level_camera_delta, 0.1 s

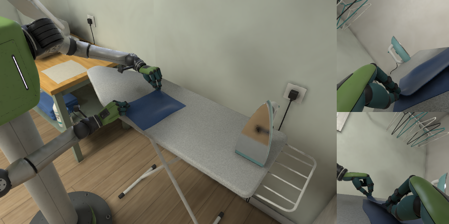R -192 672 861, 59 42 69, 57 -82 1, 0, tips 13 40 125, 22 45 124, 6 52 126, -10 43 56, -22 42 51. L -52 675 1021, 49 74 -46, -54 67 51, 0, tips 13 -39 125, 23 -47 125, 7 -50 126, -10 -43 56, -22 -42 51. Camera 1590, 0 63 77, 100 0 0

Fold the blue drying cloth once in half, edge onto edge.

R497507503500500500500t506533484i496487494m499483490r500500500l500500500 L498508506501500500500t506466483i495514493m498516490r500500500l500500500
